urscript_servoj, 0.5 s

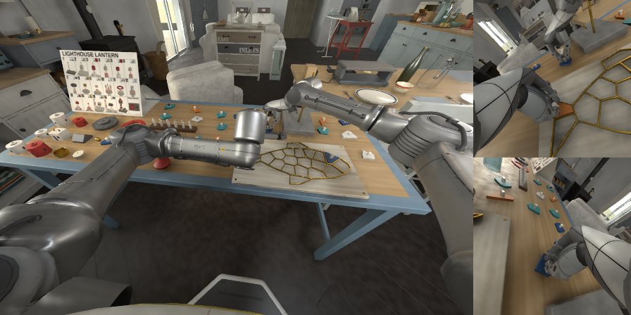R joints 77 41 -68 79 89 -49 -6, 781 -59 12, 4 6 -100, 54 84 7, 3, tips 17 39 134, 26 58 135, 7 57 136, -11 45 63. L joints 67 33 -68 125 33 -106 101, 592 9 26, 10 -5 -99, -98 -15 -10, 5, tips 17 -39 133, 27 -62 136, 6 -59 135, -11 -47 60. Torso joints 555. Base. Head 7 45. Camera 136 10 441, 69 9 -72, 13 -99 0
servoj([1.3495, 0.7093, -1.1874, 1.3777, 1.5608, -0.8625, -0.1061]) # right
rq_move(249) # right
set_thumb([0.017, 0.039, 0.134]) # right
set_index([0.026, 0.058, 0.135]) # right
set_middle([0.007, 0.057, 0.136]) # right
set_ring([-0.011, 0.045, 0.063]) # right
servoj([1.1776, 0.5787, -1.1807, 2.1735, 0.5801, -1.8583, 1.7711]) # left
rq_move(242) # left
set_thumb([0.017, -0.039, 0.133]) # left
set_index([0.027, -0.062, 0.136]) # left
set_middle([0.006, -0.059, 0.135]) # left
set_ring([-0.011, -0.047, 0.060]) # left
set_torso([0.555])
set_base([0.000, 0.000, 0.0000])
set_head([0.1259, 0.7919])

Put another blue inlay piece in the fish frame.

servoj([1.3548, 0.7100, -1.1850, 1.3781, 1.5632, -0.8681, -0.1041]) # right
rq_move(255) # right
set_thumb([0.017, 0.048, 0.131]) # right
set_index([0.025, 0.054, 0.134]) # right
set_middle([0.007, 0.052, 0.134]) # right
set_ring([-0.011, 0.046, 0.060]) # right
servoj([1.2578, 0.6739, -1.1710, 2.1637, 0.6852, -1.7909, 1.7615]) # left
rq_move(166) # left
set_thumb([0.014, -0.025, 0.135]) # left
set_index([0.026, -0.077, 0.135]) # left
set_middle([0.007, -0.076, 0.136]) # left
set_ring([-0.011, -0.044, 0.070]) # left
set_base([0.000, 0.000, 0.0004])
